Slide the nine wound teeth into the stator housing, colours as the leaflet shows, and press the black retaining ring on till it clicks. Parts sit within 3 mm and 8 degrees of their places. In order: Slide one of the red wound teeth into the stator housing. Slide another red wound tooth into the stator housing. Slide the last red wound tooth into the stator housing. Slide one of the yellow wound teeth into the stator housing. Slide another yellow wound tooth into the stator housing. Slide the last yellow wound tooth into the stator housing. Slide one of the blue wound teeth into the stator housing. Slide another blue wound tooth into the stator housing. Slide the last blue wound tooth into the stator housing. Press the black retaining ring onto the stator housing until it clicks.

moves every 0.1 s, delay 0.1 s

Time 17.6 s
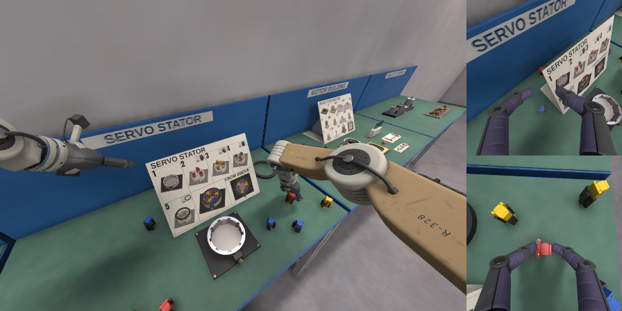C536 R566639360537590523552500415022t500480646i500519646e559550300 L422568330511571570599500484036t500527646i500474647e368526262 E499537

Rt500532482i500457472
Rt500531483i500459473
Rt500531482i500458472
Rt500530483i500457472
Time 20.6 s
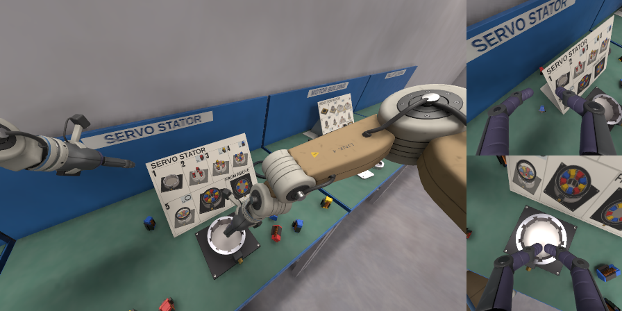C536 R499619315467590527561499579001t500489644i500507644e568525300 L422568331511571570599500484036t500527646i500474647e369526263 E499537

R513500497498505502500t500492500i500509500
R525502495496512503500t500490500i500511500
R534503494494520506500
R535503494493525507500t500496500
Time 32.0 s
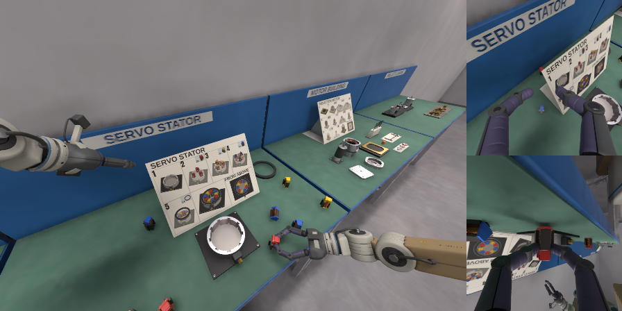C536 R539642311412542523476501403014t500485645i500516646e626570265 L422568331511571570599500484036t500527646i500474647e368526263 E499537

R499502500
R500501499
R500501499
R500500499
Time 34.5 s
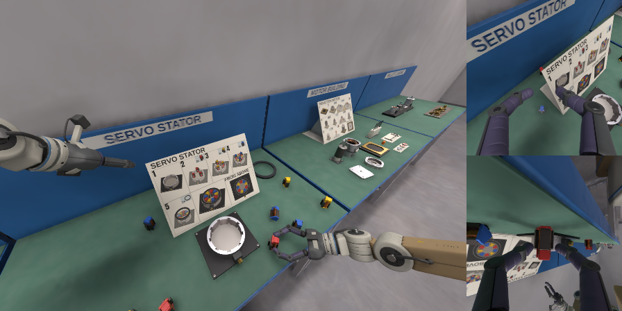C536 R538642311412543522476501403036t500474646i500526647e626569265 L422568331511571570599500484036t500527646i500474647e368526263 E499537

R500474500
R500472500
R499473499499499500500
R496482497499496499500
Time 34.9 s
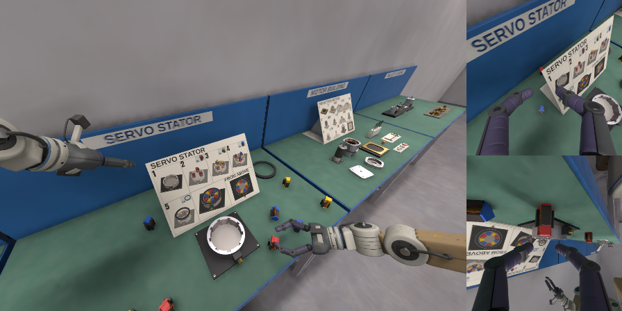C536 R539632312413543523475501403036t500474646i500526647e630564263 L422568331511571570599500484036t500527646i500474647e368526263 E499537

R490494495498492496500
R484500491498485492500
R480501488499479488500
R481502486501476484500
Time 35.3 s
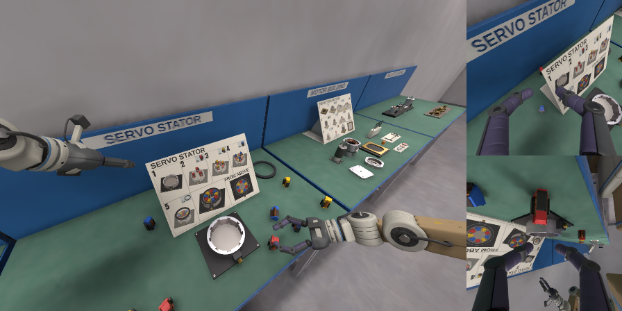C536 R535628310413548512486500401036t500474646i500526647e628560267 L422568331511571570599500484036t500527646i500474647e368526263 E499537

R483502485503475480500e469477542
R489502485507474477500
R494502487510474476500
R498503490514473475500
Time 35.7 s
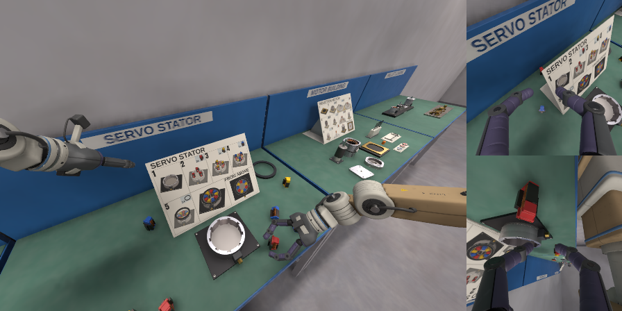C536 R529630303429569487521503402036t500474646i500526647e618552282 L422568331511571569599500485036t500527646i500474647e368526262 E499537

R501502493517474474500
R505501496520474473500
R507499500522474473500
R508497505526473473500
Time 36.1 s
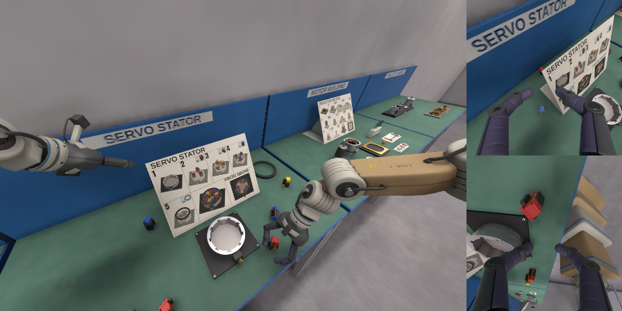C536 R530632300464592485557509418036t500474646i500526647e601540294 L422568331511571570599500485036t500527646i500474647e368526262 E499537

R508495508528474474500
R508492510529474475500
R507490512529475477500e428481501
R505492510524480482500
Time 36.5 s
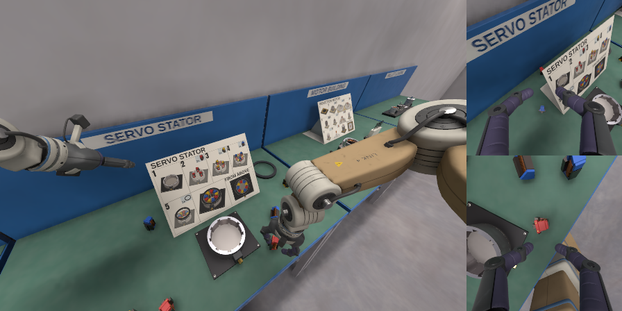C536 R535631305500599516586508449036t500474646i500526647e577530300 L422568331511571570599500485036t500527646i500474647e368526262 E499537

R503497507517486487500
R501502503509493493500
R501505500
hold
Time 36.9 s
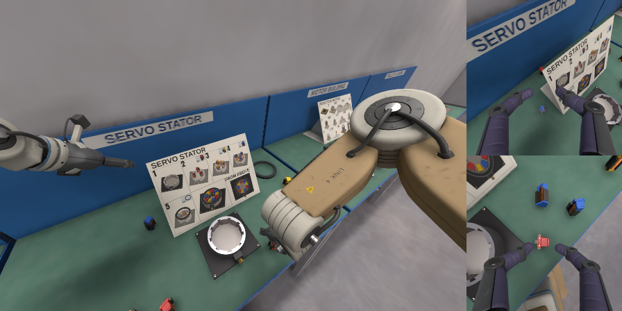C536 R537629309513590541595500470036t500474646i500526647e558527299 L423568331511571570599500484036t500527646i500474647e369526263 E499537

R501501498
hold
hold
hold
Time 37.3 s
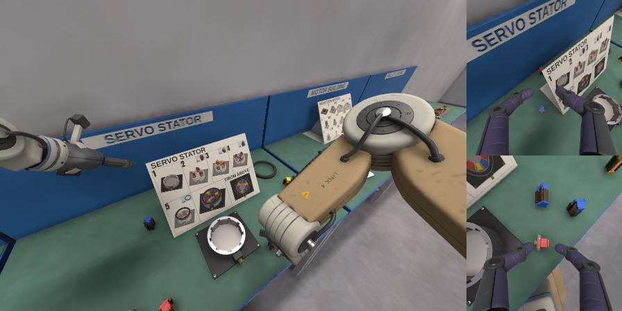C536 R536630309513590542596500470036t500474646i500526647e557529299 L422568331511571570599500484036t500527646i500474647e369526263 E499537

hold
R500510502500501501500
R500519506500502501500
R501520506
R502515504
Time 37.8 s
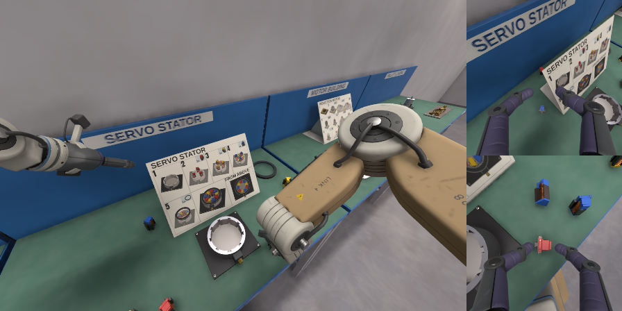C536 R536635311514590542595500469036t500474646i500526647e557532300 L422568331511571570599500484036t500527646i500474647e369526263 E499537

R502508500500500500500
hold
hold
hold
Rt500506500i500493500
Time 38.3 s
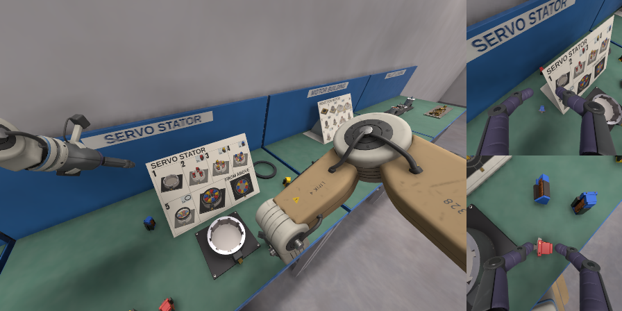C536 R536639312514590541595500469036t500474646i500526647e557536300 L422568331511571570599500484036t500527646i500474647e368526263 E499537

Rt500504500i500495499
Rt500514496i500479493
Rt500505500i500495500
Rt500500501i500501501
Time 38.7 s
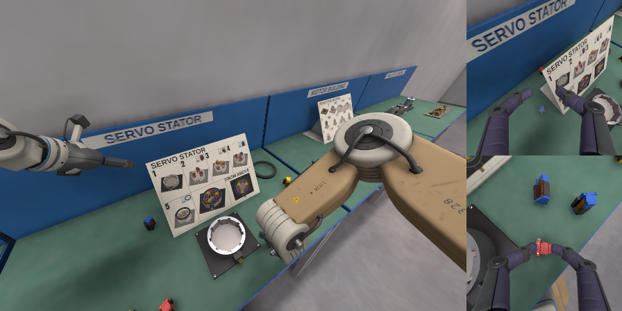C536 R536639312514590541595500469020t500481645i500517645e557536300 L422568331511571570599500484036t500527646i500474647e368526263 E499537

Rt500512495i500483493
Rt500524488i500464480
Rt500530482i500457471
Rt500529484i500458472
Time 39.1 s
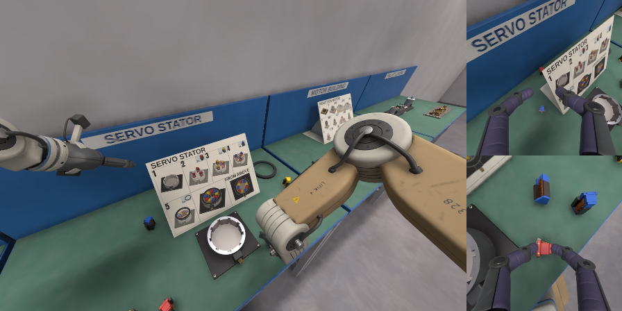C536 R536639312514590541595500469018t500483645i500517645e557536300 L422568331511571570599500484036t500527646i500474647e368526263 E499537

Rt500530484i500457472
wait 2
R501488499
R499476499500497500500
R494466498500487500500
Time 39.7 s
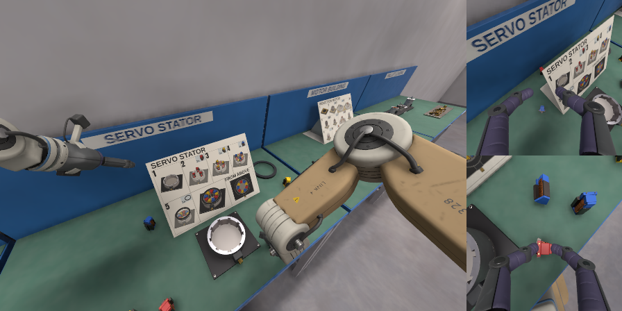C536 R537637311514590541595500469017t500483645i500517645e557535300 L422568331511571570599500484036t500527646i500474647e368526262 E499537

R488463497500478500500
R479466497500471500500
R471475497500469500500
R466483497500468500500e510489498
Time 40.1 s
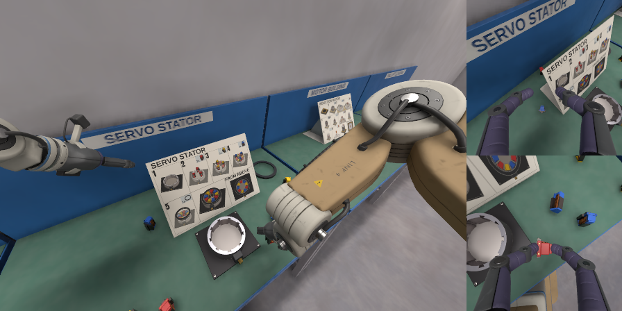C536 R531624311502590544600500496017t500483645i500517645e562523299 L422568331511571570599500484036t500527646i500474647e368526263 E499537

R463488497500468500500e507494499
R462493497500468500500
R461496497500468501500
R461499497499467501500
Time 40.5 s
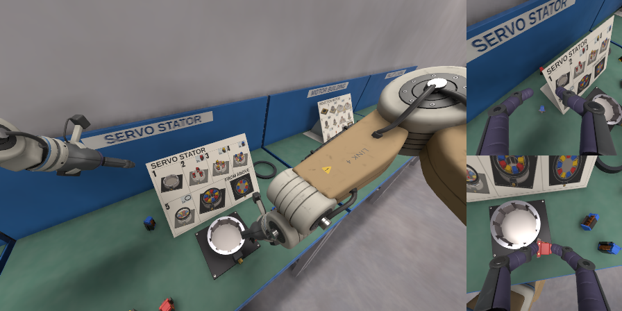C536 R515619310484590540592499540017t500483645i500517645e564520298 L422568331511571570599500484036t500527646i500474647e368526262 E499537

R461500497499467501500
R461502497500468501500
R462505497500471501500
R472510497500481501500
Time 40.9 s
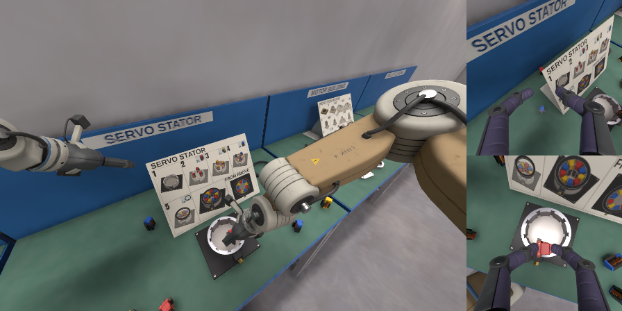C536 R500619310469590529568500573017t500483645i500517645e565525299 L422568331511571570599500484036t500527646i500474647e368526262 E499537

R483514497500490500500
R494510498
R499503498500499501500
hold
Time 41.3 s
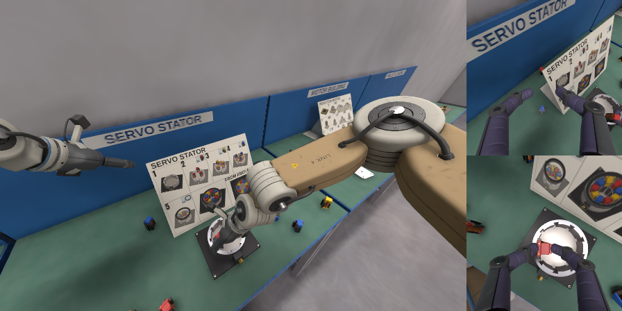C536 R489624309463591521548499587017t500483645i500517645e561530300 L422568331511571570599500484036t500527646i500474647e369526262 E499537

hold
hold
Ri500456471
R501499499
R501500499
